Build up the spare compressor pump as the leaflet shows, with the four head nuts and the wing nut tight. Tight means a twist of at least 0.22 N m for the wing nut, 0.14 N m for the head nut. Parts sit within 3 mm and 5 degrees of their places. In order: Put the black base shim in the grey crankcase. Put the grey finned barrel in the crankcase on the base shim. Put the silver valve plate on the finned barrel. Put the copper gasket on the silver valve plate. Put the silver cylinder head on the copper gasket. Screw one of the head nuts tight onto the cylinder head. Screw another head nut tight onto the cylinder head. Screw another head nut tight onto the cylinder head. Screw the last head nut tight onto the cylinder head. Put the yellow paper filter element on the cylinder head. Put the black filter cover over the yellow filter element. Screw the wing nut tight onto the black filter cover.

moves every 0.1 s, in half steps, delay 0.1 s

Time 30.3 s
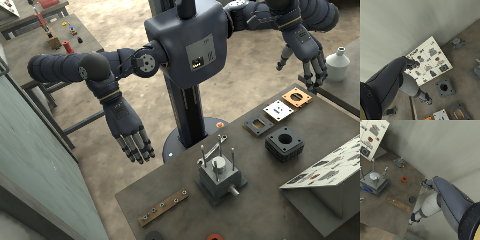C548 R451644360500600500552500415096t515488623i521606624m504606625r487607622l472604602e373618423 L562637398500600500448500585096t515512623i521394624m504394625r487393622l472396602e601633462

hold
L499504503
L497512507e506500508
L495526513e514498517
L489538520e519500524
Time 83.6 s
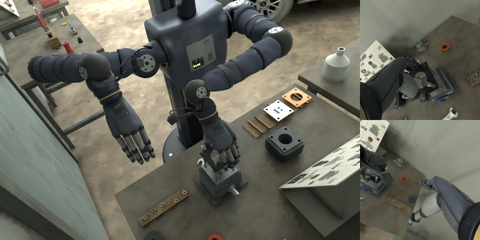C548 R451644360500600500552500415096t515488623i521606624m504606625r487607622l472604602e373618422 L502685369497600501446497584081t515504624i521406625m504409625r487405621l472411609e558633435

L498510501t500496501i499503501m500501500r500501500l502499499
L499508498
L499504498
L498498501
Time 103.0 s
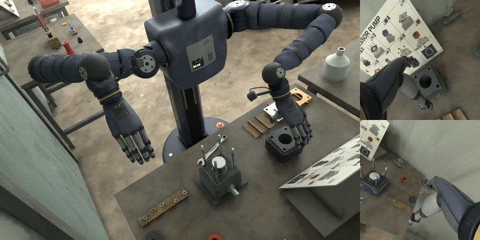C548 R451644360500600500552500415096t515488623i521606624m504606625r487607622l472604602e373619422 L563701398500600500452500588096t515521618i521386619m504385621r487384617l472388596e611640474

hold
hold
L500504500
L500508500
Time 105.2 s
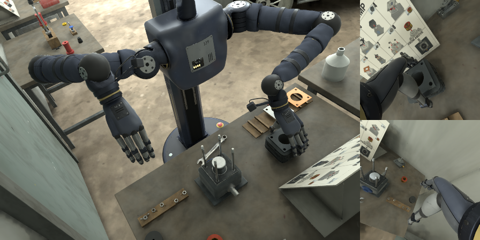C548 R451644360500600500552500415096t515488623i521606624m504606625r487607622l472604602e373619423 L563714398500600500453500588096t515516620i521390622m504389623r487388619l472391599e611647473

Lt500498502i500499500m500505502r500505502l500506504
Lt500494502m500505501r500506501
Lt500498500m500505500r500505500l500504502
Lt500492502i500507502m500502500r500504500l500502501
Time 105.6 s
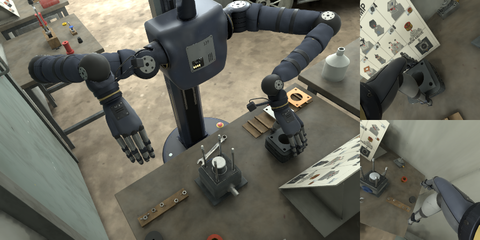C548 R451644360500600500552500415096t515488623i521606624m504606625r487607622l472604602e373619423 L563713398500600500453500588096t515514622i521389622m504395625r487394621l472397603e611647473

Lt500475505i500516505m500506501r500504501
Lt501458503i500523505m500511501r500507502
Lt501454502i500523505m500514501r500508502
Lt502452501i499526505m500518500l500502501
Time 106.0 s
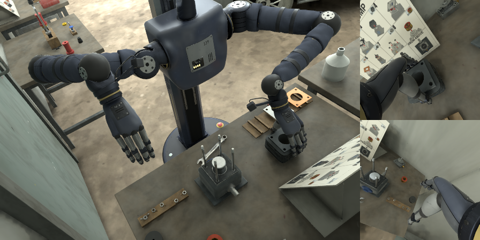C548 R451644360500600500552500415096t515488623i521606624m504606625r487607622l472604602e373619423 L563713398500600500453500588096t515510623i521393623m504395625r487395621l472399604e611647473

Lt501453501l500503502
hold
Li500526506
hold
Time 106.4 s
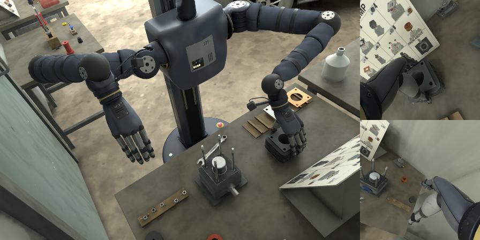C548 R451644360500600500552500415096t515488623i521606624m504606625r487607622l472604602e373619423 L563713398500600500453500588096t515511623i520394623m504396625r487395621l472401605e611647473

hold
hold
L500498500
L500492500
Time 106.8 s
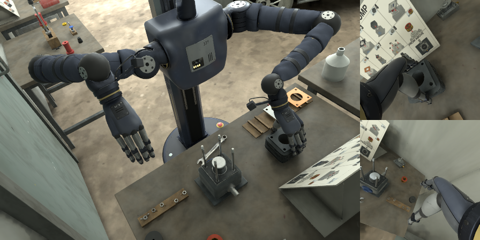C548 R451644360500600500552500415096t515488623i521606624m504606625r487607622l472604602e373619423 L563713398500600499453501588096t515511623i521392623m504396625r487396622l472402606e611647473

L500488500
L500484500
L498486501
Li499524505m500516501r501507501
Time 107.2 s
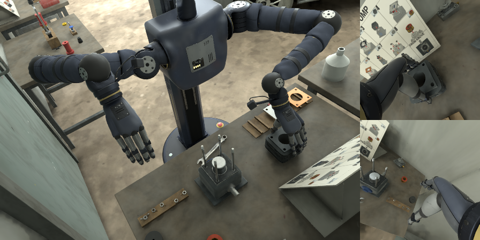C548 R451644360500600500552500415096t515488623i521606624m504606625r487607622l472604602e373619423 L563711398500600500453500588096t515510623i521395624m504397625r487397622l472402606e611646473

hold
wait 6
L498492501
L497490502
L497488502i499522504
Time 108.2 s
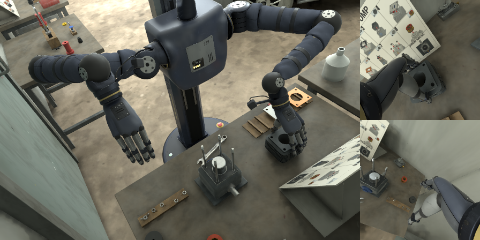C548 R451644360500600500552500415096t515488623i521606624m504606625r487607622l472604602e373619423 L563711398499600500453499588096t515510624i521395624m504397626r488397622l472402606e611646473

L497488502
L498488504
L498494504t502454501m501517500r500508501
Lt503462498i500517502m500511499r500503500l500501501
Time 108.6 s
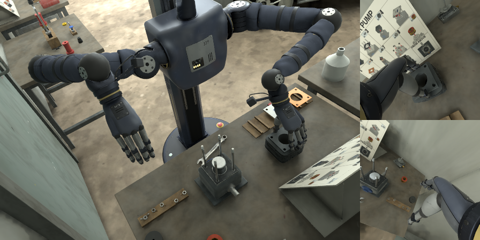C548 R451644361500600500552500415096t515488623i521606624m504606625r487607622l472604602e373619423 L563708398500600499453500588080t514498626i520404627m504401626r488403623l472402606e611644474

L501506502t503462498i500518502m500513499r500502500
Lt503460497i500519502r500502500
Lr500503500
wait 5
Lt501480501i500509502m500506500r500501500l500499500
Lt499500500i500499500m500500499r500500501l500499500
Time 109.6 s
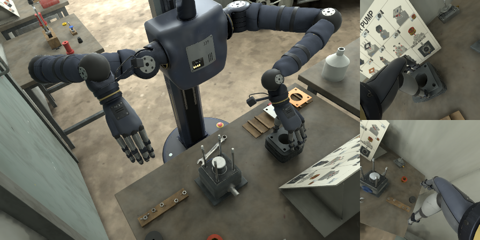C548 R451644360500600500552500415096t515488623i521606624m504606625r487607622l472604602e373619423 L563708398500600499453501588080t514498626i521405627m504402626r488405622l472404607e611645474

Lt500501500i500498500m500498500r500498500
Lt500502500i500497499m500497500r500497500l500498499
Lt500503500i500496499m500496501r500496500l500496498
Lt500509497i500487495m500489498r500488498l499490495
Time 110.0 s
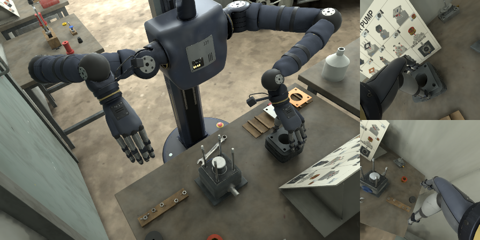C548 R451644360500600500552500415096t515488623i521606624m504606625r487607622l472604602e373619423 L563708398500600500453500588084t514501626i521403627m504400626r488403623l473404607e611644474

Lt501520491i500485492m500485494r500485495l499484490
Lt501523489i500480489m500487494r500487495
Lt501513493i500490494m500495497r500493496
Lt502503499i500498499
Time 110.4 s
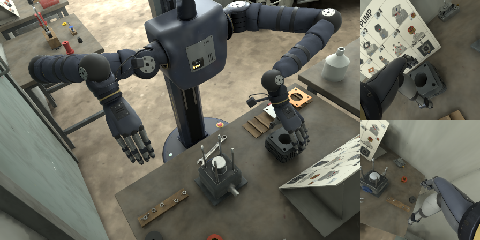C548 R451644360500600500552500415096t515488623i521606624m504606625r487607622l472604602e373619423 L563709398500600500453500588096t515522617i521384618m504384620r488387618l472390599e611645474

Lt501497502
Lt499497502r500499500
Lt501499500
Lt499500500
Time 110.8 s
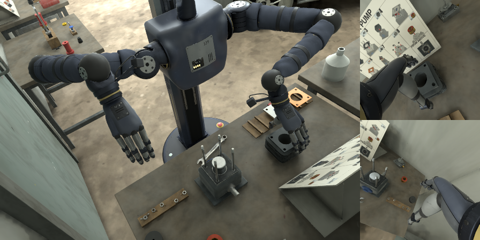C548 R451644360500600500552500415096t515488623i521606624m504606625r487607622l472604602e373619423 L563709398500600500453500588096t515520618i521385619m504385620r488385617l472389598e611645474

hold
L500502500
L500506500
L502508499
L502512499
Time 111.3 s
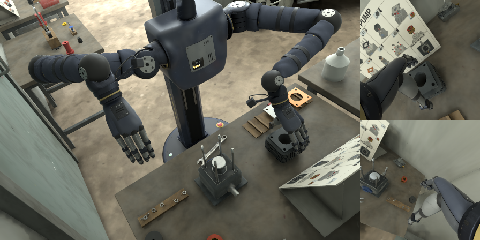C548 R451644360500600500552500415096t515488623i521606624m504606625r487607622l472604602e373619423 L563709398500600500453500588096t515520618i521386619m504385620r488384617l472389598e611645473

L500516500
L500520500
L502522499
L502520499
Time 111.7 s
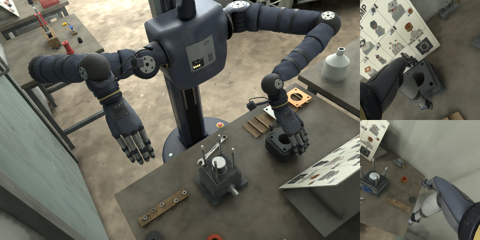C548 R451644360500600500552500415096t515488623i521606624m504606625r487607622l472604602e373619423 L563713398500600500453500588096t515520618i521386619m504385620r488384617l472389598e611647473

L503516498
L502510499
L500506500
hold
